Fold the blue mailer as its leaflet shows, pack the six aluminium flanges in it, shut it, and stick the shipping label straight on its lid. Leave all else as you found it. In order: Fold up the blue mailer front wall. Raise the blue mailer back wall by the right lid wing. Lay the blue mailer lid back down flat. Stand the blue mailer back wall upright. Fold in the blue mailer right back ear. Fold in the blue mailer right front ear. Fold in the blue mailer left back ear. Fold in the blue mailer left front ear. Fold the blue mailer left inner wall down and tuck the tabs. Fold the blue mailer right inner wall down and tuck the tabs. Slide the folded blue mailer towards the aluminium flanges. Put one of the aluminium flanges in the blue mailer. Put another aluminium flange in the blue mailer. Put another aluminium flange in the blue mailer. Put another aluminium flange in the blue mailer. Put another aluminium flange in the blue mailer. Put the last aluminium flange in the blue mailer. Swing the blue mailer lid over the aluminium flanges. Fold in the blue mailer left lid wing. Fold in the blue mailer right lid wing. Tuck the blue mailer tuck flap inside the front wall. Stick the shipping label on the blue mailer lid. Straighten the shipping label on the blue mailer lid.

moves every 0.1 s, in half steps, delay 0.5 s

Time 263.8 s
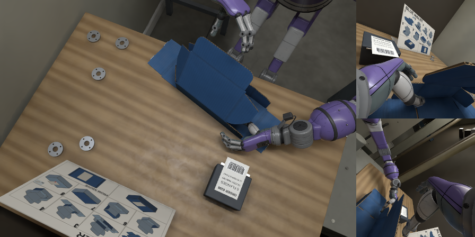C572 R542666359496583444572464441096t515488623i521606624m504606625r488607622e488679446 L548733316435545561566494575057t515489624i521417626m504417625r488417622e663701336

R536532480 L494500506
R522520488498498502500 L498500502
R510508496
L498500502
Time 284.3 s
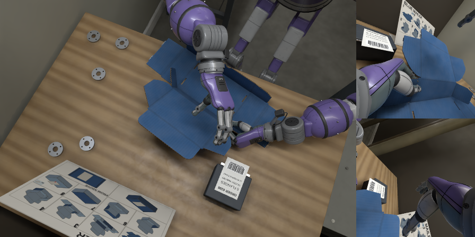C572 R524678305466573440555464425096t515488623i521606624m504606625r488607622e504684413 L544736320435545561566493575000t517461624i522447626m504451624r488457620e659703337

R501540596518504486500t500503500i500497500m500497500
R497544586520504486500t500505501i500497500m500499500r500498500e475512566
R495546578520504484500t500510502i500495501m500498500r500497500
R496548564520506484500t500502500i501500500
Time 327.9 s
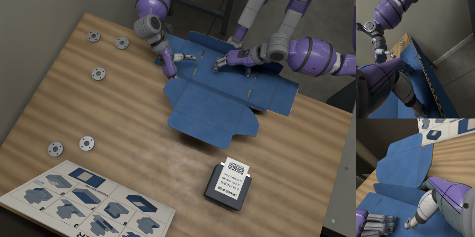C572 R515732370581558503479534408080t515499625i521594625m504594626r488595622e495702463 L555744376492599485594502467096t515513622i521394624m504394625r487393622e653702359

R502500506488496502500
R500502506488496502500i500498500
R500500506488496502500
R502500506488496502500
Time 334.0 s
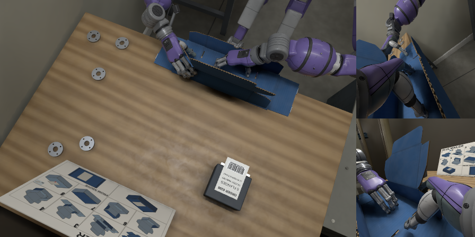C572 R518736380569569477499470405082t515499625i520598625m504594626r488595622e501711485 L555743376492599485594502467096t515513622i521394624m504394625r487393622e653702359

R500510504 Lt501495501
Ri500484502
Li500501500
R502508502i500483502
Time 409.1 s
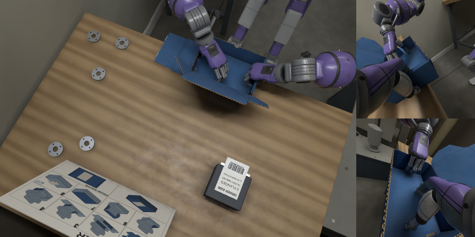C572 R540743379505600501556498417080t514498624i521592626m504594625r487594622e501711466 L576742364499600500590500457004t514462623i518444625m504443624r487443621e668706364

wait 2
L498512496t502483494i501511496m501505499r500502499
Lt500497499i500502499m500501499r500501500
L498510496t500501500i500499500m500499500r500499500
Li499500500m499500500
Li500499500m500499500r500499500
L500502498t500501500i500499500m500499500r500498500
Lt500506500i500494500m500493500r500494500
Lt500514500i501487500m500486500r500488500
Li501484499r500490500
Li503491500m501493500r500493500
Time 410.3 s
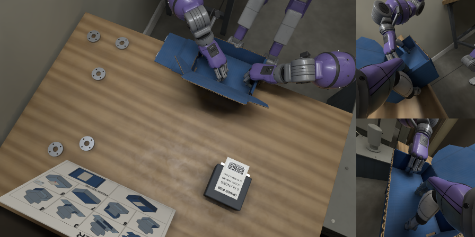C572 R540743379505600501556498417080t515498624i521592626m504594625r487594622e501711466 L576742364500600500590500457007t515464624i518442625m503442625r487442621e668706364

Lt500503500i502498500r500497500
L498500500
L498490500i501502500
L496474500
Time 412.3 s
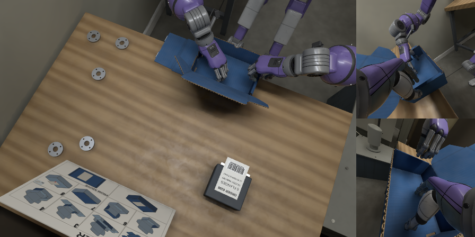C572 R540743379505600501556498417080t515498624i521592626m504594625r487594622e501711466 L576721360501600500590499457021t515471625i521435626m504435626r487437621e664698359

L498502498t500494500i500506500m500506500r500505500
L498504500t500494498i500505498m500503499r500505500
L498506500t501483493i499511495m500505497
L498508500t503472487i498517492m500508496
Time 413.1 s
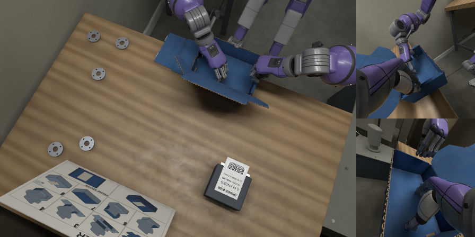C572 R540743379505600501556498417080t515498624i521592626m504594625r487594622e501711466 L576722360501600500590499457000t515458624i521448626m504448625r487448621e664698359

Lt505478489i498517492
hold
Lt503483492i495511495m501506497
Lt503483492
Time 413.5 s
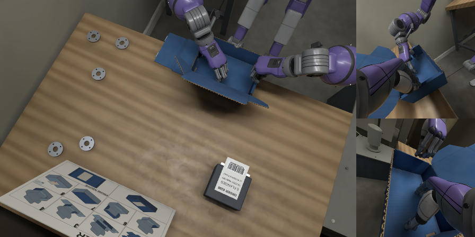C572 R540743379505600501556498417080t515498624i521592626m504594625r487594622e501711466 L576723360500600500591500458000t513453623i521449626m504450625r487449621e665699359

Lt504483492i496510495
Lt505484492i499512494m501508496
hold
Lt507483491i502512494
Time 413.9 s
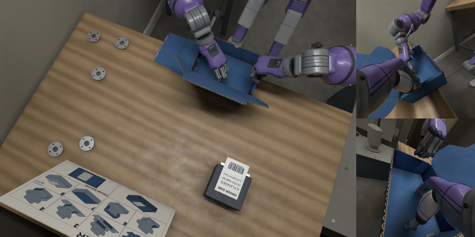C572 R540743379505600501556498417080t515498624i521592626m504594625r487594622e501711466 L576723361500600500590500457000t514449621i524454624m503449625r487449621e665699359

L498502498t508482490i502513494
L498506498t508480490m502510495
L498508498t508478488i501514493m502511495
L498508498i500514493m502510495
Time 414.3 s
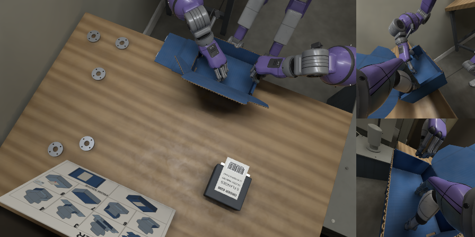C572 R540743379505600501556498417080t515498624i521592626m504594625r487594622e501711466 L576723361500600500590500457000t510449621i518452624m503447626r487449621e665699359

L498508498t506480489i499513493
L500508498t506481490i498512494
L498500498t506479488i499513493
hold
L498500500
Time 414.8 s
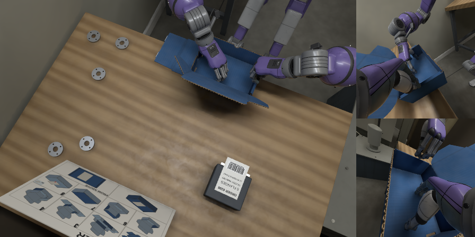C572 R540743379505600501556498417080t515498624i521592626m504594625r487594622e501711466 L576724360500600500590500457000t512448621i521454624m503448625r487449621e665699359

L500502500
hold
hold
hold
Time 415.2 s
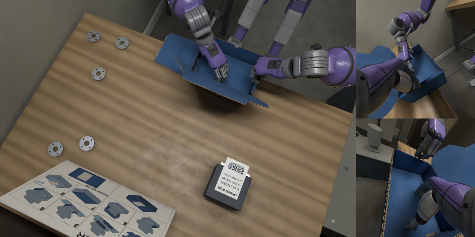C572 R540743379505600501556498417080t515498624i521592626m504594625r487594622e501711466 L576724360500600500590500457000t512448621i521454624m503448625r487449621e665699359

L500508498
L500512498
L500516498
L500518498
L500518498500500498500
Lt506480489
L500520498
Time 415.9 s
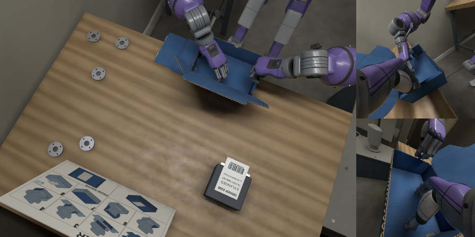C572 R540743379505600501556498417080t515498624i521592626m504594625r487594622e501711466 L576724360500600500590500457000t512448621i520454624m503448625r487449621e665700359

hold
hold
R500500502 L502508498i499513494
R500476502t501504501i500501500m500500501r500501500 L500496498t505487493i499508496m501506498r500499500
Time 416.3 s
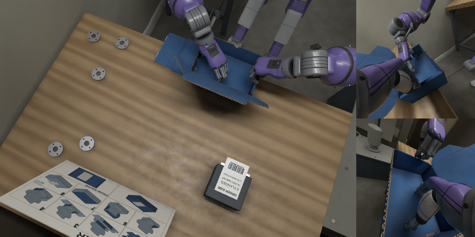C572 R540743379505600501556498417080t514498624i521592626m504594625r487594622e501711466 L576724360499600500590501457000t512448621i520454624m503448624r487449621e665700360

R500448500t501498500i500504500m500502501r500503500 L498490498502496498500t504505501i500495501m500497500r500493500
R498430502494498494500t500496499i500503499m500501500r500501500 L496484502502490500500t503511503i500493501m500499500r500496500
R490430508488492486500 L494484506500486500500t504518504i501491501m500494500r500492500
R482440514484488480500t500500499i500499500m500498500r500497500 L488488506500484500500t503513504i501492502m501498501r500499500
R474452522484488478500t500502500i500498500m500499500r500496500 L482492508502484500500t503518504i500487502m501493500r500494500
R470460530482488478500t500510501i500494501m500497500r500494500 L480494510502484500500t504512504i500489503m501499500r500499500
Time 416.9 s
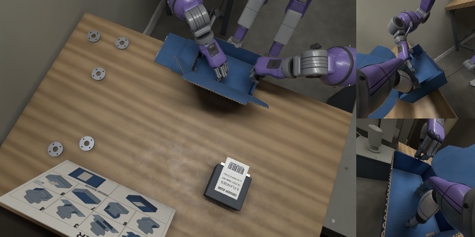C572 R540741380506600501557498418075t515503625i521592626m504594625r487595622e500710466 L576724360500600500590500457000t512448621i520453624m503448625r487449621e665700359

R468474534482488478500t500505500i500495500m500495500r500496500 L478496512502484500500t502511501i500491501m501493500r500493500
R464486536484488480500t500506500i500497500m500498500r500496500 L476496514502484500500t501503500i500497500m500498500r500498500
R454498542486492482500t500514499i500493500m500495500r500496500 L476498514502482500500t501507500i500493500m500493500r500493500
R448506548486494484500t500502500i500497500m500496500r500496500 L476500514502482500500t500501500i500499500m500499500r500499500
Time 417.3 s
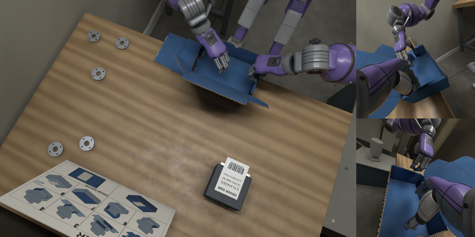C572 R538727381514599494560487421080t515499624i521594625m504594625r487595622e497706468 L574721361500600501594500466000t511453621i521452622m503443625r487442621e664699359

R436512558486496484500t500503500i500496500m500495500r500495500 L476500516502484500500t500507500i500494500m500494500r500494500
R426514563488496486500t500502500i500496500m500493500r500495500 L478500514500484500500t500502500i500498500m500498500r500498500
R421518569488496486500t500503500m500495500r500495500 L478504514500484500500t500508500i500493500m500493500r500493500
R423522569488494486500t500503500i500494500m500493500r500495500 L480512512502484500500t500502500i500498500m500498500r500499500
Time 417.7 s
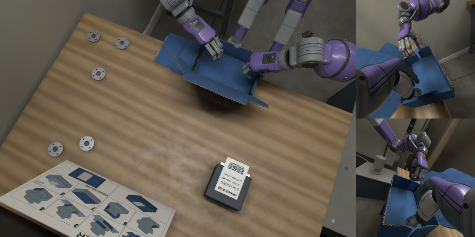C572 R532720387531594484563467430069t515506625i521589626m504590625r487590622e496704480 L570720364500600502597501477016t515469624i521438625m504438625r487437621e661700359

R435524568488496486500t500503500i500495500m500495500r500495500 L482526512502484500500t500507500i500494500m500493500r500494500
R445528568486498486500t500503500i500495500m500495500r500495500 L482538512502484500500t500502500i500498500m500498500r500499500
R455538568486502488500t500504500i500494500m500495500r500495500e522512532 L488544508502486500500t500507500i500493500m500493500r500493500
R457550566484504488500t500504500i500494500m500495500r500495500 L494548504500488502500t500511500i500489500m500490500r500489500
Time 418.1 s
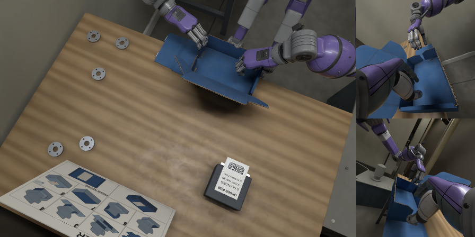C572 R517722401543587474560451437055t515513624i521583626m504583625r487583622e498703497 L564720367500600503600501492026t515474624i521433625m504433625r487432621e655701359

R462560564482504488500t500504500m500495500r500495500 L498548502t500515500i500485500m500485500r500486500
R466564562484504488500t500504500i500496500m500496500r500496500 L500546500500498500500t500517500i500483500m500483500r500484500
R472564556486504488500t500504500m500497500 L502544498t500513500r500488500
R480558544488502490500t500506499i500495499m500498499r500498500 L502538500
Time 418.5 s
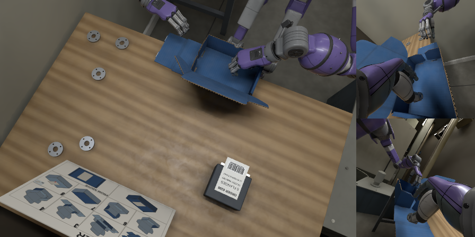C572 R505726413551579467556440443046t515516625i521577626m504578625r487578622e501704503 L560724369499600505600501502037t515479624i521428625m504427625r487427621e653704360

R488548530490502492500t500502500i500499500m500499500 L502530500t500503500
R494538520494500494500t500501500 L502522500
R498520510
Ri500501500 L500504500
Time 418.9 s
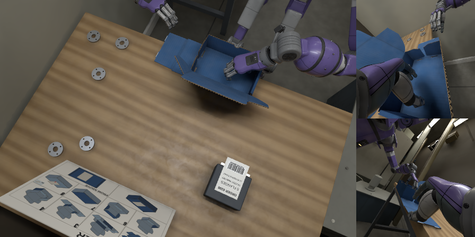C572 R496737426556569455548428450036t515521625i521571626m504572625r487572622e507709506 L560734370498600505600501507066t515493625i521412626m504412625r487413622e655709363

R500502500
hold
hold
hold
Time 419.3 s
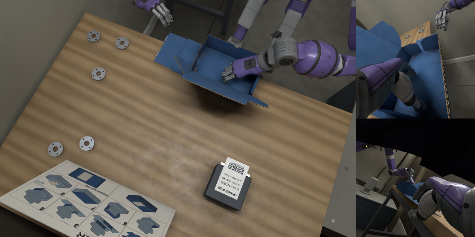C572 R493746433559561448542421455030t515524624i521568626m504570625r487570622e509714503 L560741370499600505600501507080t515501625i521406625m504406625r487406622e657712365

hold
L500498502
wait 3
L500502500
L500506500
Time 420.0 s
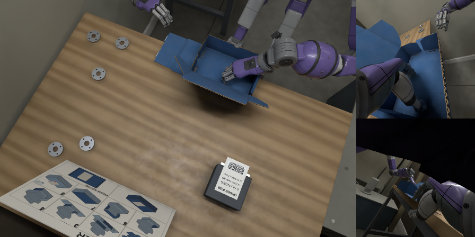C572 R493747434560561448542421455030t515524624i521569626m504570625r487570622e509715503 L560742370499600505600501507080t515501625i521406625m504406625r487406622e657712366

L500510500
L500512500
L500512500
L500500500
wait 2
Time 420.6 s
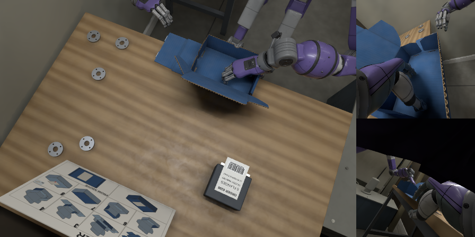C572 R493747434560561448542421455030t515524624i521569626m504570625r487570622e509715503 L560742370499600505600501507080t515501625i521406625m504406625r487406622e657712366

hold
hold
hold
hold
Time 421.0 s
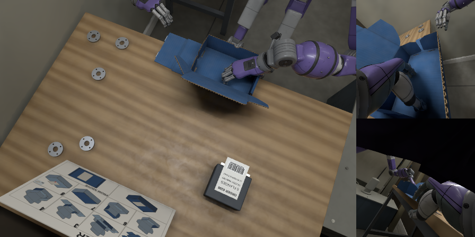C572 R493747434560561448542421455030t515524624i521569626m504570625r487570622e509715503 L560743370498600505600501507080t515501625i521406625m504406625r487406622e657713366

L500506500m501499500
L500512500
L500516500
L502518502
L502520502
L502522502t501498500
Lm500497501
hold
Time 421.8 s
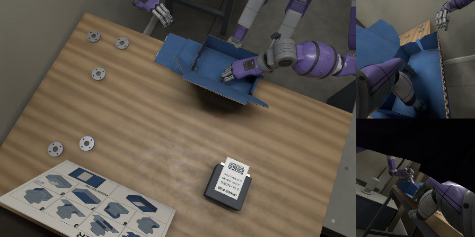C572 R493747434560561448542421455030t515524624i521569626m504570625r487570622e509715503 L560743370498600505600502507080t515501625i521406625m504406625r487406622e657713366

hold
R498512498496502498500t500498500i500502500m500502500r500502500 Lt501496501m500496502
R498528496494506496500i500503500r500503500
R500540492490510494500t500493500i500507500m500506500r500507500
R502544488486512494500t500498500i500502500m500502500r500502500 Lm501495502
R506542478484512494500t500494500i500506500m500506500r500506500 Lt501495501
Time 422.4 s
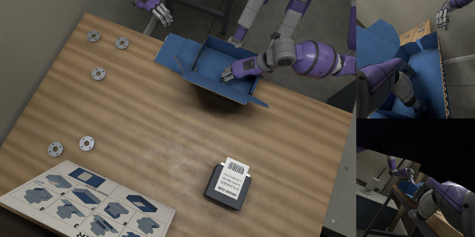C572 R493747434560561448542421455030t515524624i521569626m504570625r487570622e509715503 L559743370498600504600502508081t514502624i521406625m504407624r487406622e657713366

R510536472484510494500t500498500i500501500m500502500r500501500 L502524500
R516528468484508496500t500493500i500507500m500507500r500507500 Lt502495500m501494501
R522520466486506498500t500498500i500501500m500501500r500501500
R522512468490502500500t500495500i500505500m500505500r500505500 L502522502t501494500
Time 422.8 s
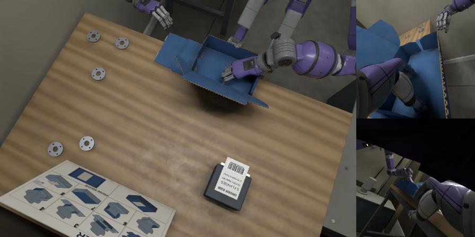C572 R493752433559557443538418457036t515522624i521573626m504572625r487573622e511718500 L559743370498600504600502507081t514502624i521406625m504407625r487406622e657713366

R518508476494502500500 Lt501494501m500493501
R510504486t500497500
R502502496498500500500
Lt502494501
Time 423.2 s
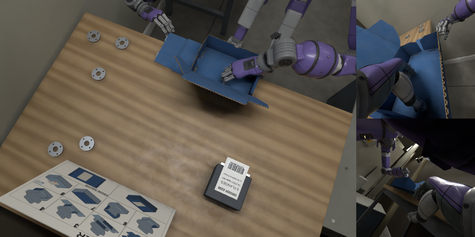C572 R495759428557547432531412465046t515517624i521577626m504577626r487578622e514724492 L559743370497600504600502508081t515502624i521406625m504407625r487406622e657713366

hold
Lm500493501
hold
R498502498r500501500 Lt502493501
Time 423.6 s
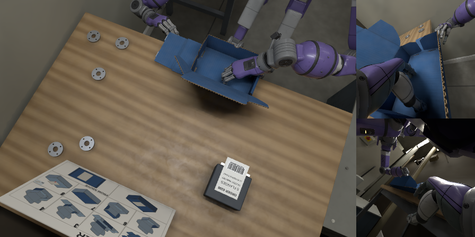C572 R499761423556543429531410469055t515512624i521582626m504582626r487582622e517726490 L560743370497600504600502508081t515502624i521406625m504406625r487406622e657713366

hold
R498502498
R498502498 Lm500493501
hold
Lm500492501
R498494498502498498500 Lt502493502
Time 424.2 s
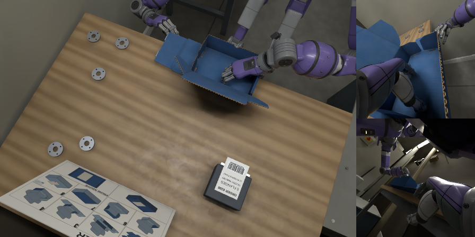C572 R499761423556542429531410470056t515512624i521582626m504582626r487582622e517726489 L560743370497600504600502507080t515501624i521406625m504406625r487406622e657713366

R496480498504496500500
R496462498504492500500
R494446498506486500500e482480520 Lt502493501
R494438496508484500500t500499500i500501500m500501500 Lt501497500i500502500m500499500
R496438492508484502500 Lt501493501i500505501m500503500
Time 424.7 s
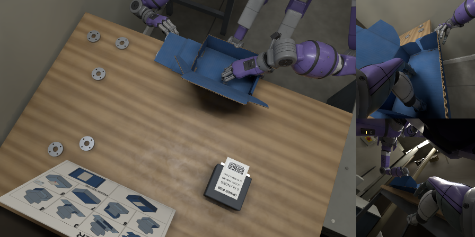C572 R499760422556542429530410470056t515512624i521582626m504582626r487583622e517726489 L560743370498600504600502507080t515501624i521406625m504406625r487406622e657713366

R500440484508484504500t500498500i500502500m500502500r500501500 Lt501487501i500508501m500505500
R504440472508484506500t500499500i500501500m500503500
R506444464508484508500t500498500i500502500m499505500r500502500 Lt501487501i500503500
R508450460506484508500m499504499r500502500 Lt501489501i500500499
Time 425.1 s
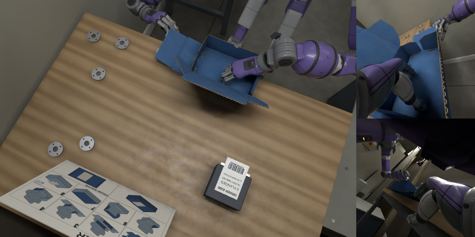C572 R499751423561545435534411469056t515511624i521582626m504582626r487583622e515724492 L560743370498600504600502507080t515501625i521406625m504405625r487406622e657713366

R508454458506486508500t500496500i500503500m499506499r500504500e474480478 Lt501490501i500499500m500503501
R512456452508488508500t500497500 Lt501491501i500498500
R516460448508490510500t500496500i500504500m500507500r500504500 Lt501493501i500497500m500502501
R520464446506490510500m500506500 Lt501494501i500497500
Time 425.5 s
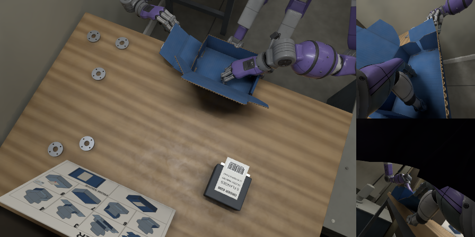C572 R499739419566552446541414468058t515510624i521584626m504583625r487584622e511720494 L559743370498600504600501507078t514502625i521413626m504406625r487406622e656713366

R526466446506490510500
R530468450506490510500
R534472452506490510500m501501501 Lt501491501i500501500m501502501
R540478452506490508500m501500501 Lt501489501i500503500m501503501
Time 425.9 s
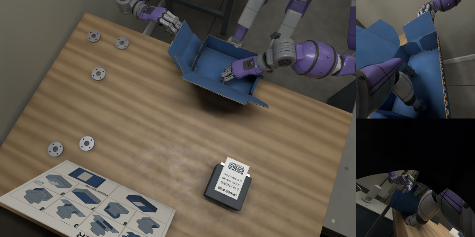C572 R502729410568559456549419468065t515507624i521586626m503588625r487588622e505716488 L559743370498600504600501507078t514502625i521412626m504405625r487406622e657713366

R544486460504492508500 L504522500t501488501
R542494470504496506500m500499500
R534500480 Lt500490501
R528502486502500502500m499499500 Lt500491501i500499500
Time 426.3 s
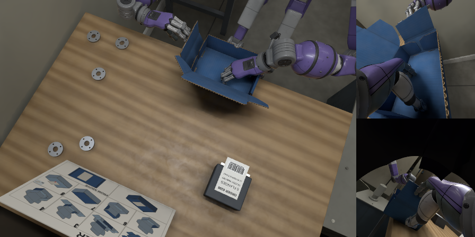C572 R508722400566566464558425469071t515505625i521589626m504592625r487590622e503714481 L559743370498600504600502507080t514502625i521409626m503406625r487406622e656713366

R518502492m499499500 Lt500493501m500503501
Li500498500
Ri500502499m500499500
hold
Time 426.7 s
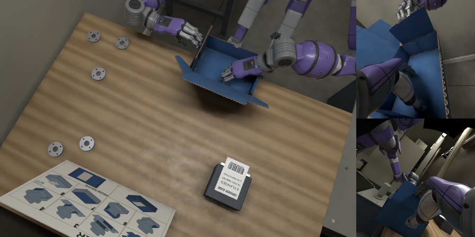C572 R517720392564570470563429469070t515505624i521589626m505591625r487590622e502714474 L559743370498600504600501507078t515501625i521412626m504405625r487406622e657713366

Lt501491501i500501500
R502504496500500502500i500502500 Lt501490501
R510508492502500504500
R518512488504500508500e496496500
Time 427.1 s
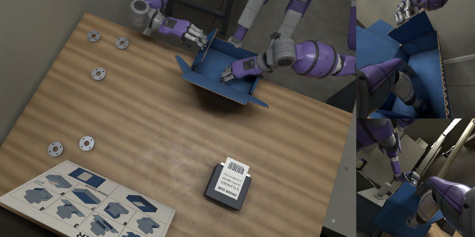C572 R520720391563571470564430469069t515505624i521588626m504590625r487590622e503715474 L559743370498600504600502507079t515502625i521410626m504406625r487406622e657713366

R524516486506500512500i499501500 Lt501491501
R526516486508500514500i499500500
R524514488508500514500i500499500
R518512490506500514500t500502500i500497500m500500501r500498500 Lt500492501
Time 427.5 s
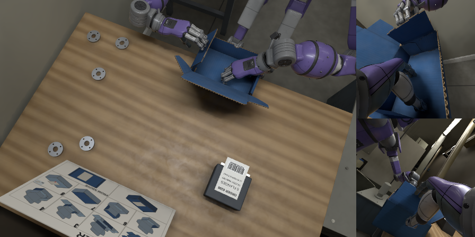C572 R520720391563572470565430469070t515505624i521590625m504589625r487590622e503715474 L559743370498600504600502507079t515502625i521411626m504405625r487406622e657713366

R514512492506500516500t500507500i500495500m500498500 Li500499500
R512512492508500516500t501512500i500492501m500497500r500497500
R510510492508500514500t501517499i500490500m500495499
R508510494508500514500t500498500i501500500m500499501r500498500
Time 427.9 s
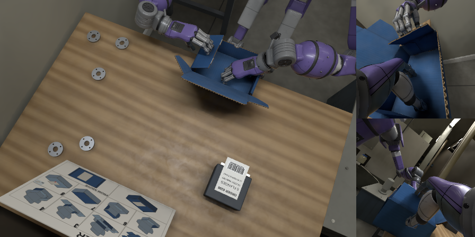C572 R526723389556579474571438466069t515505624i521590625m504588625r487590622e503715473 L559743370498600504600502507079t515502625i521411626m504405625r487406622e657713366

R508510494508500514500t500495500i500502500
R508512494506500514500m500500501r500498500 Lt501490501i500501500
R506512496506500514500t500497500i500501500
R502512498508500516500t500503500i500498500r500495500
